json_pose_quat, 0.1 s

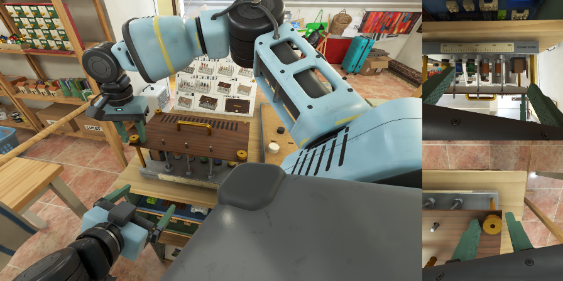R 570 -266 1006, 0 0 -100, 80 60 0, 39. L 411 -170 954, 33 -83 -45, 94 26 20, 110. Base. Head -55 40. Camera 160 -70 1327, 44 -63 -64, -82 -57 0
{"right": {"position": [0.570, -0.266, 1.006], "rotation": [0.001, 0.449, 0.893, 0.001], "gripper": 0.039}, "left": {"position": [0.411, -0.170, 0.954], "rotation": [0.464, 0.557, 0.645, -0.242], "gripper": 0.110}, "base": [0.000, 0.000, 0.000], "head": [-0.960, 0.697]}

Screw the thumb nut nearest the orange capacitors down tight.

{"right": {"rotation": [0.001, 0.325, 0.946, 0.002]}, "head": [-0.958, 0.697]}
